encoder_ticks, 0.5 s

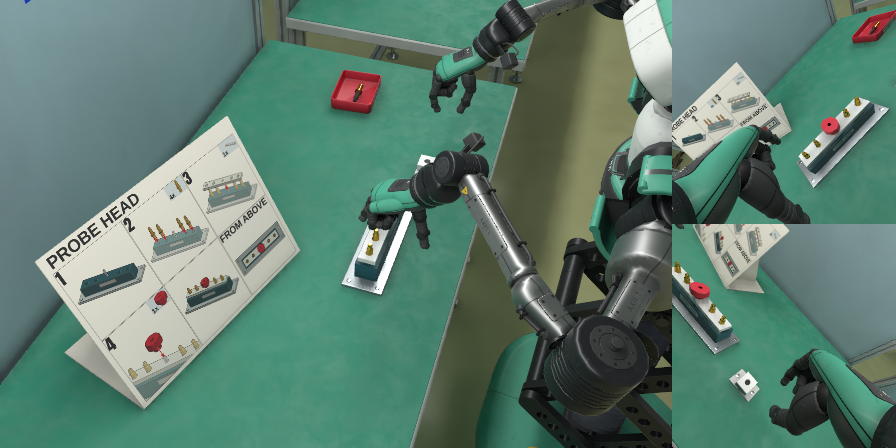R joints 102 64 -84 128 -110 70 -132, 467 -140 142, 0 0 -100, 94 34 0, 19, tips 15 23 124, 15 71 126, 6 43 74, -10 41 66, -21 39 59. L joints 122 85 -101 132 76 -70 42, 447 258 162, 1 0 -100, -99 14 -1, 72, tips 15 13 123, 15 -106 123, 6 -43 74, -10 -40 66, -22 -39 60. Torso joints 221. Base. Camera 203 1074 1036, 28 -64 -71, -92 -40 0
3206,2780,1094,3507,797,2842,543,19,15,23,124,15,71,126,6,43,74,-10,41,66,-21,39,59,3442,3014,903,3555,2911,1256,2531,72,15,13,123,15,-106,123,6,-43,74,-10,-40,66,-22,-39,60,221,0,0,2048

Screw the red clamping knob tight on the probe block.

3206,2780,1095,3507,797,2842,543,18,15,23,124,15,70,125,6,44,74,-10,41,66,-21,39,59,3442,3031,912,3573,2882,1210,2610,72,15,12,123,15,-106,123,6,-43,73,-10,-40,65,-21,-39,60,221,0,0,2048
